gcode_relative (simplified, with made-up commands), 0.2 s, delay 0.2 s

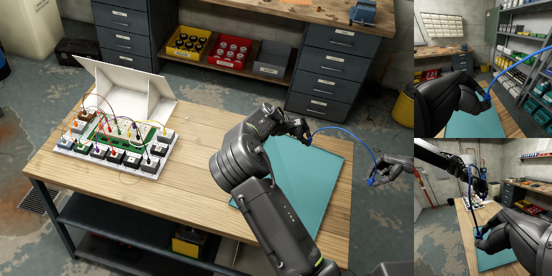R 440 -58 409, -29 60 -74, 90 43 0, 2, tips 13 29 104, 14 49 105, 6 38 55, -9 35 48, -18 35 44. L 590 85 412, -31 -59 -74, -88 47 0, 1, tips 13 -30 104, 13 -50 105, 5 -37 54, -8 -36 48, -19 -35 44. Base. Camera -109 478 1214, 67 -9 -74, -8 -100 5

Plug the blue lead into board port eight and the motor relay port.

T1 G91 G1 X0.0 Y0.4 Z0.0 A0.0 B0.0 C0.0 S0.0
T2 G91 G1 X0.0 Y0.5 Z0.0 A0.0 B0.0 C0.0 S0.0
M100 (base) 9.1 48.0 -5.2
